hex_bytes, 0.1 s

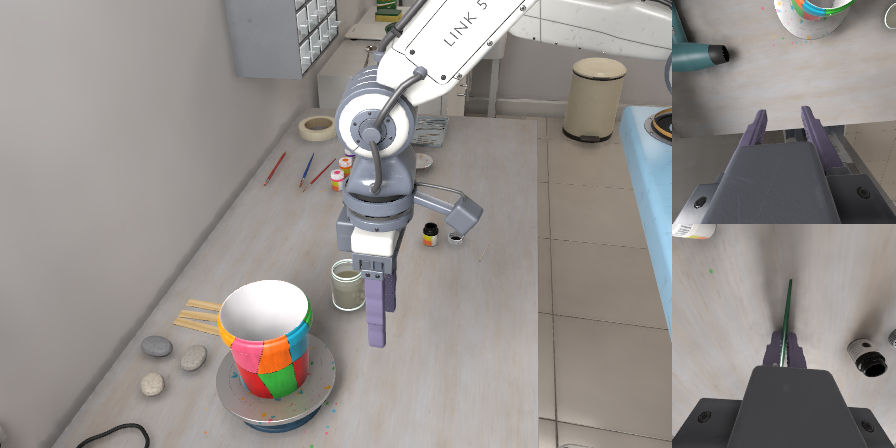R 58 724 1029, -7 99 -15, 90 0 -43, 7. L 23 456 471, 0 100 0, 27 0 96, 44. Camera 738, -4 57 82, 100 6 0

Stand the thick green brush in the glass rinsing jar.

7FC7FF7E7800800800F1B80080080080080080072A
